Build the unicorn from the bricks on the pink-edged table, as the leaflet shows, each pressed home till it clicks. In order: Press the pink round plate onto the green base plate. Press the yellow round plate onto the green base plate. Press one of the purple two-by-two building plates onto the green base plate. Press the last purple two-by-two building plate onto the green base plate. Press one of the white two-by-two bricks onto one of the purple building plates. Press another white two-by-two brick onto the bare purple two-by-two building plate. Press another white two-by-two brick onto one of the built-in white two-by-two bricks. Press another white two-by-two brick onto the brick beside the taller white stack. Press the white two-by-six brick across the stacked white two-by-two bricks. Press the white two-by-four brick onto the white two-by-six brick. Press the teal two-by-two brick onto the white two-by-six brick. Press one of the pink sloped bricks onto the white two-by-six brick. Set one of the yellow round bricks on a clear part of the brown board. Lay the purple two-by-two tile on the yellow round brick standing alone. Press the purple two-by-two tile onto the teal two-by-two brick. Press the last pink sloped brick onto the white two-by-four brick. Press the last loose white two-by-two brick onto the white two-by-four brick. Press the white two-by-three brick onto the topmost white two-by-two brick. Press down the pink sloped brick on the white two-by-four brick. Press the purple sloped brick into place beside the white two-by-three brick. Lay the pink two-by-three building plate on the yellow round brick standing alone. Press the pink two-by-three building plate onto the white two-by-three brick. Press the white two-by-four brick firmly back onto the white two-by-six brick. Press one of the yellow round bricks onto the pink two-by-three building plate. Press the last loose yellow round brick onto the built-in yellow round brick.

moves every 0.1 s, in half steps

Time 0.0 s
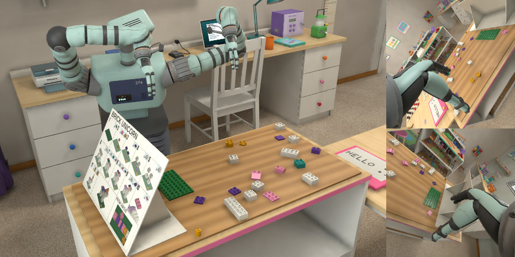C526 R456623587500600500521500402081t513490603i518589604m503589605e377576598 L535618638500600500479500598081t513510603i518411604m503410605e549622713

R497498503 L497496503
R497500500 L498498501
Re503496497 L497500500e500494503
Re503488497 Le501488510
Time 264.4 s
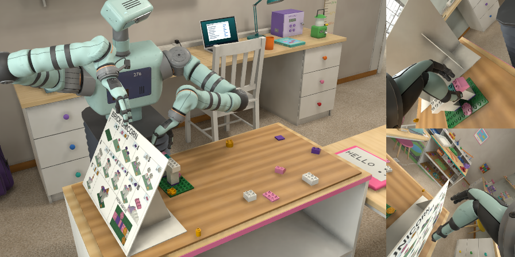C526 R443615509502600498546497411081t513490603i518589604m503589605e357579527 L468667553498600497584503555039t513486604i520435605m505435605e540647612

L579476541500482500500
L588486549500476500500e546484592
L591492549502474499500e540484600
L591498549503472500500e533478605
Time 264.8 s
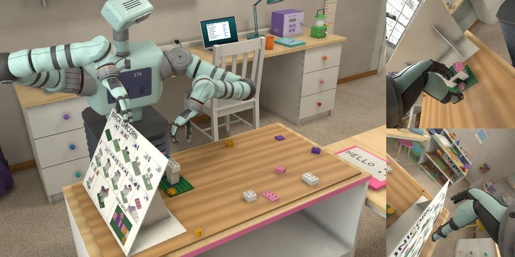C526 R444615509502600498546497411081t513490603i518589604m503589605e357579527 L486663563498600497573504568044t513489604i520433605m505432605e550642632

L591498546502470499500e526470609
L591498546502470499500e515466605
L591498549502468499500e508462609
L591502549502466499500
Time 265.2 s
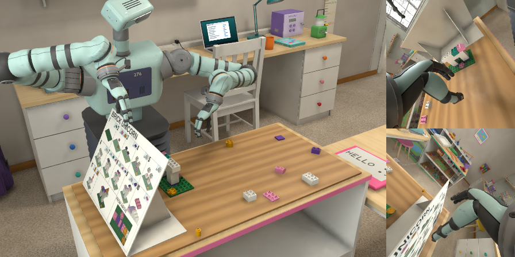C526 R444615509502600498546497411081t513490603i518589604m503589605e357579527 L507663573499600497556503583044t513489604i520433605m505432605e554635656

L591504546502466499500
L592506548502466499500e484458589
L591508549502464499500e477472582
L590512548502464499500e475486573
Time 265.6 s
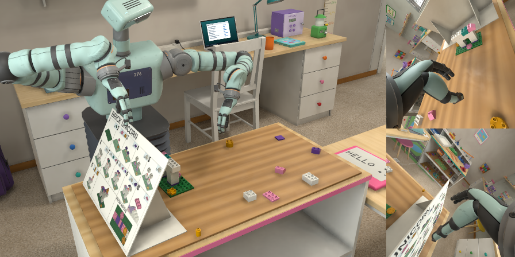C526 R444615509502600498546497411081t513490603i518589604m503589605e357579527 L527665583499600497532503595044t513489604i520433605m505432605e550626677

L590514548502464499500e472508563
L591518546502464499500
L591520549502466499500
L588522549502466499500
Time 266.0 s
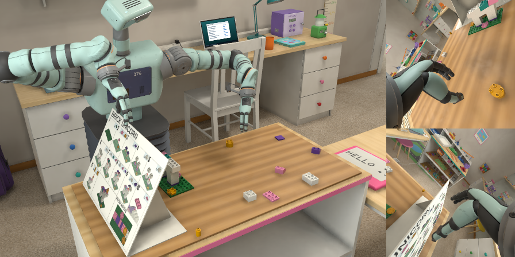C526 R444615509502600498546497411081t513490603i518589604m503589605e357579527 L546669593500600497507503600044t513489604i520433605m505432605e544629690

L590522548502466499500
L590522548502468499500
L590522548502470499500
L590522548502472499500e488522510
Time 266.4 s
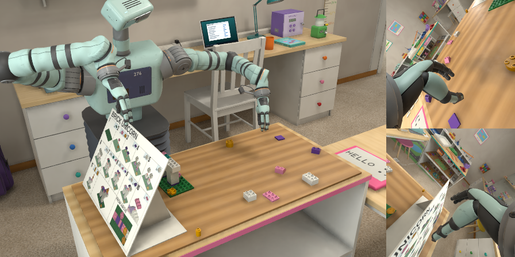C526 R444615509502600498546497411081t513490603i518589604m503589605e357579527 L566674603500600498484502599044t513489604i520433605m505432605e539633696

L587522547502474499500
L577522542502478499500
L564522535502484499500
L542518525500490497500
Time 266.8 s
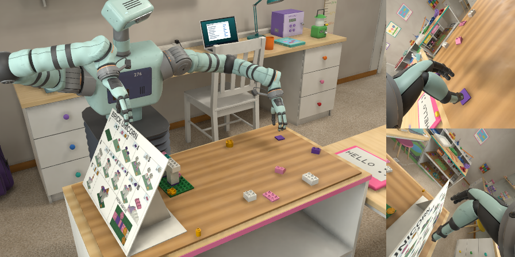C526 R444615509501600498546497411081t513490603i518589604m503589605e357579527 L583679612500600498469502595044t513489604i520433605m505432605e538637696

L520514515500494497500
L506506508
hold
hold
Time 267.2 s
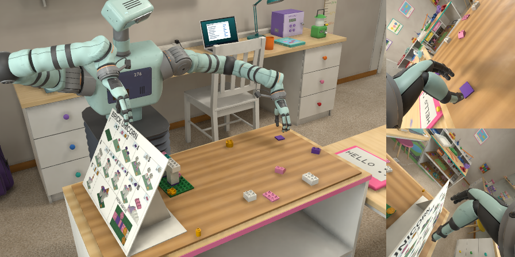C526 R444615509501600498546497411081t513490603i518589604m503589605e357579527 L586681613501600498466502594044t513489604i520433605m505432605e538638696

L498498501
Lm500500501
Lt500502501i499497501m500504499
Lt500509501i497489501m499517491
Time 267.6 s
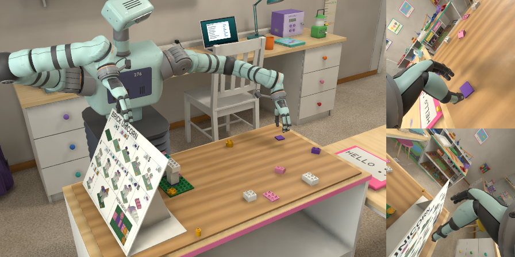C526 R444615509501600498546497411081t513490603i518589604m503589605e357579527 L586681613501600498466502594045t513490605i519430606m505435604e538638696

Lt500516500i496484500m499528475
Lt500518499i495485499m500524467
Lt500513498i495489497m501514468
Li497494498m501505484
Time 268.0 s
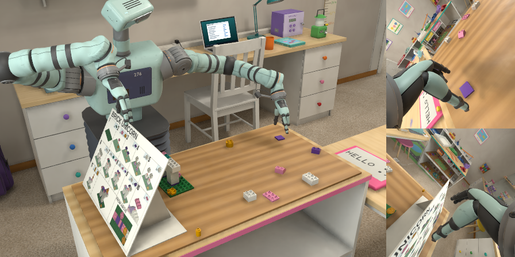C526 R444615509501600498546497411081t513490603i518589604m503589605e357579527 L586681613501600498466502594058t513509604i514413604m505463567e538638696

Lm500502494
Lt500501500m500500497
Lt500501500
hold
Lm500500499
L498498501t500497501i500508501
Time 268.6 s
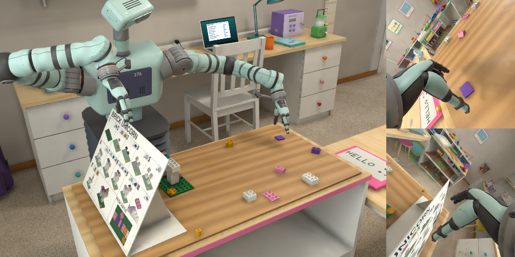C526 R444615509501600498546497411081t513490603i518589604m503589605e357579527 L586681613501600498466502594061t513511603i513411604m505463563e538638696

L496506501t500492501i500514494
L494514502500498500500t500489497i500516489
L494514502t500488492i500512487
L496512501t500489487i500510492
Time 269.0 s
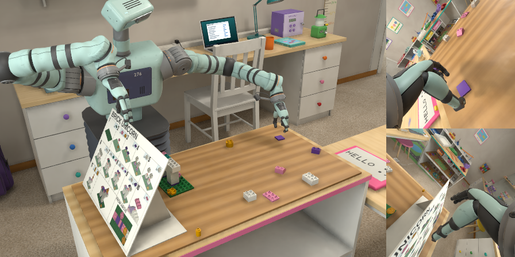C526 R444615509501600498546497411081t513490603i518589604m503589605e357579527 L586685614501600498465502594037t513497600i513431593m505463563e537639696

Lt500490489i500503497
L496498501t500490493i500504499
Lt500498501i501503500
Lt500494501i501511498m500500498
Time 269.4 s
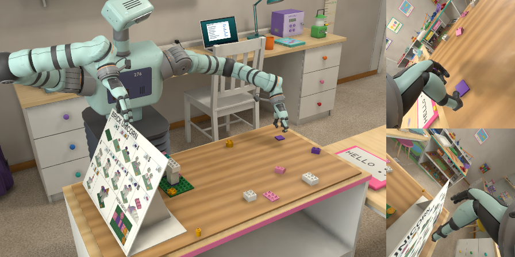C526 R444615509501600498546497411081t513490603i518589604m503589605e357579527 L586686614501600498465502594026t513488593i514436591m505463562e537640696

L498496501t500497499i500502500m500500499
Lt501491496i501505498m500500498
L498500501t500503498i499495501m500500501
L497510500t500502499i500498500
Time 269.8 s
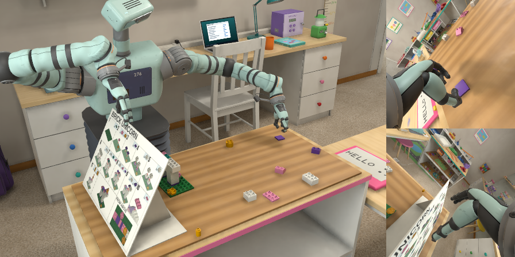C526 R444615509501600498546497411081t513490603i518589604m503589605e357579527 L586686614501600498465502594020t513484590i514439591m505463561e537640696

L497522500i499495501
L498532501
L498538501502498499500
L496530501
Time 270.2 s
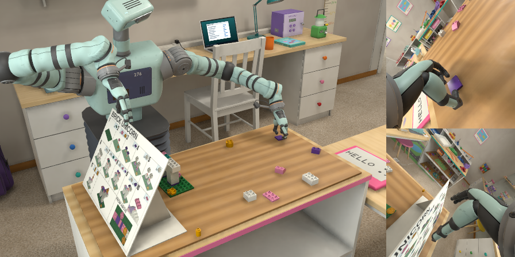C526 R444615509501600498546497411081t513490603i518589604m503589605e357579527 L586694614501600499465501594023t513485590i513436591m505463562e536644695

L497514500500500500500
L498504501
hold
hold
Lt500497500i500503500
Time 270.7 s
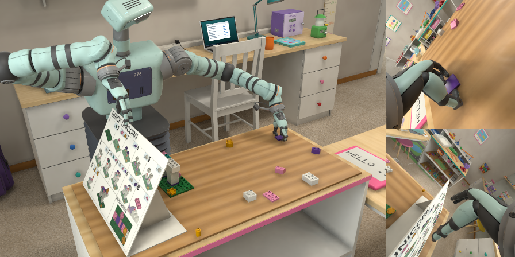C526 R444615509501600498546497411081t513490603i518589604m503589605e357579527 L586696614500600499465501594023t513485590i513435591m505463562e535646695

Lt501496500i501505500
hold
Li501505500
Lt500498500i500504500
Lt500502500i500501500
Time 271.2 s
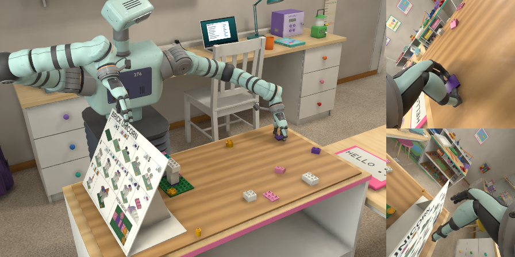C526 R444615509501600498546497411081t513490603i518589604m503589605e357579527 L586696614500600499465501594017t514482590i514441591m505463562e535646695

Lt499500500i500501500m500500498
L498492501t500499500m500500497
L498486501t500496499i500503499
L497482500m500500497
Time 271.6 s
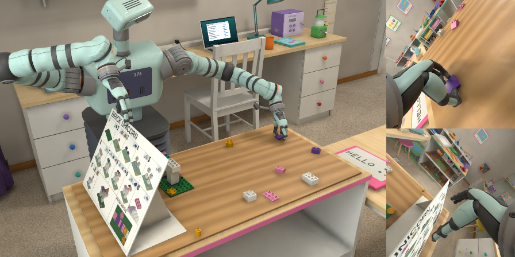C526 R444615509501600498546497411081t513490603i518589604m503589605e357579527 L586695614500600499465501594017t514482590i514441591m505463559e536645695

L497480500i500504499
L498482501m500500497
L498486501
L497490500
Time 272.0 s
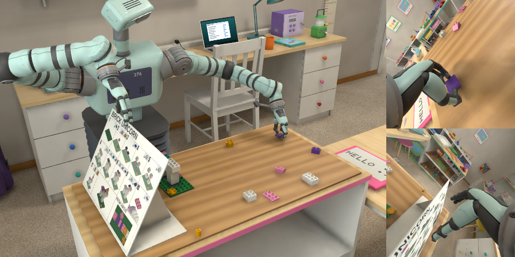C526 R444615509501600498546497411081t513490603i518589604m503589605e357579527 L586692614500600499465501594016t514481590i514441591m505463556e536643695

hold
hold
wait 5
L496478501
L490460498500502500500
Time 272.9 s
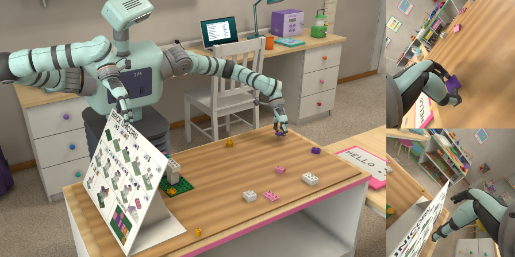C526 R444615509501600498546497411081t513490603i518589604m503589605e357579527 L585689613501600499465501594016t514481590i514441591m505463556e536642696

L469448485500508500500e508476501
L445440468501514502500e512472498
L426446458503520503500
L415456451501526504500
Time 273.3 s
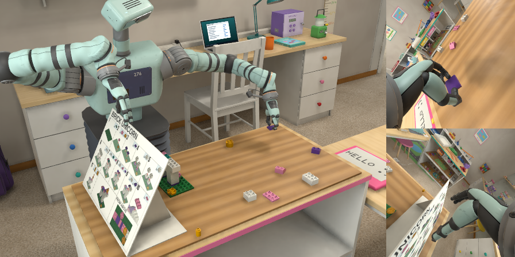C526 R444615509501600498546497411081t513490603i518589604m503589605e357579527 L573678606500600500477500597016t514481590i514441591m505463556e539636696

L409464448501528504500
L408468449501530504500
L408468449501534504500
L407468448502536506500
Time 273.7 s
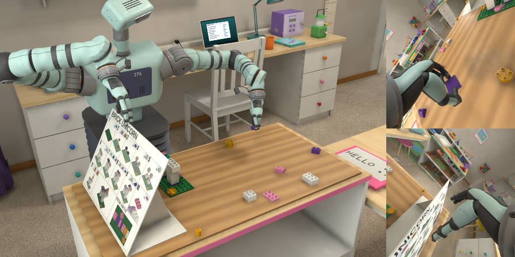C526 R444615509501600498546497411081t513490603i518589604m503589605e357579527 L553672594497600502500498600015t514480590i514443591m505463556e544629690

L405470446502536506500e533476443
L407472448502536506500t500498500i500503500e533480433
L407474448504538505500t501499501i500500501m500500506e532490426
L407476448504538505500t500500501i500500501e529512416
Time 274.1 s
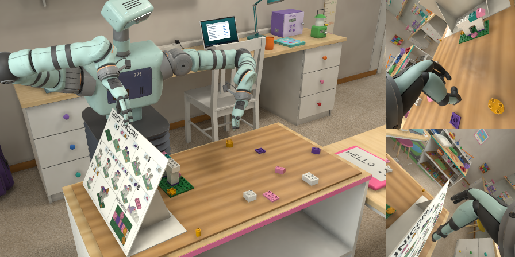C526 R444615509501600498546497411081t513490603i518589604m503589605e357579527 L535667584496600506524495597011t514479590i515446591m505464557e551624676

L407478448503538503500t500497500i500502500m500500503e522530405
L405482446503540503500t500498500i500499500m500500502e517542396
L404486445504540505500e509542383
L403490443504538505500e499542378
